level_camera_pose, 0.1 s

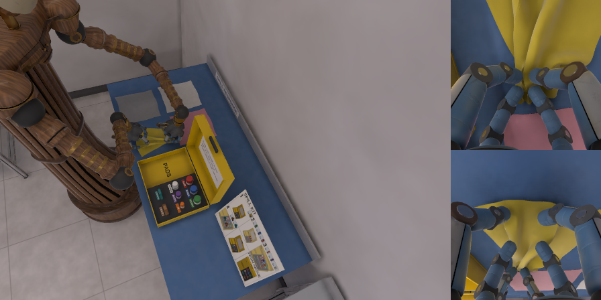R -367 1537 910, 30 95 9, 43 -22 88, 58, tips 0 -43 181, 36 0 179, 0 35 179, -35 0 179. L -192 1545 944, -30 95 -7, -82 -22 53, 19, tips 0 20 177, 20 0 177, 0 -19 177, -19 0 177. Base. Camera 2392, 10 86 49, 99 -11 0
R408884477530595509543478588058t500500500i500500500m500500500r500500500 L452886486470595493418478553019t500500500i500500500m500500500r500500500 B500500500

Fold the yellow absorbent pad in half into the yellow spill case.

R410882479530595509543478588064t500501498i503500500m500505500r495500500 L453887486470595493418478553018t500499500i499500500m500501499
